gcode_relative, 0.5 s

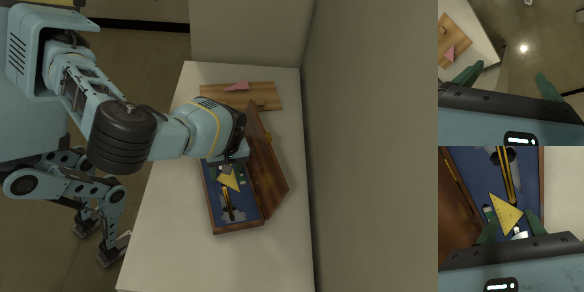R 256 -571 34, -1 0 -100, -83 56 1, 58. L 468 -5 304, 0 0 -100, 0 100 0, 110. Base. Camera -165 -944 803, 48 45 -76, 69 -72 0

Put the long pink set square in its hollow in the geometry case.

T1 G91 G1 X31.8 Y62.5 Z14.8 A1.0 B-1.0 C-9.9 S61.1
